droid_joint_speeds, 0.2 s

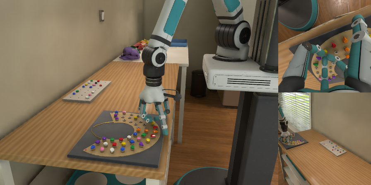R joints -42 27 127 0 25 28, 362 277 34, 0 0 -100, 97 25 0, 8, tips 0 -11 131, 101 -33 139, 8 10 132, -7 10 132, -101 -33 139. Torso joints 672. Base. Camera 257 1076 444, 18 -92 -34, -98 -19 -1

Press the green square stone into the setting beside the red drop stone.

[-0.01, -0.02, 0.00, 0.00, 0.02, 0.01, 0.97, 0.000, 0.004, 0.010, 0.063, -0.016, -0.049, -0.007, -0.009, 0.002, 0.000, 0.000, 0.000, -0.041, -0.012, -0.035, 0.000, 0.000, 0.000, 0.00]
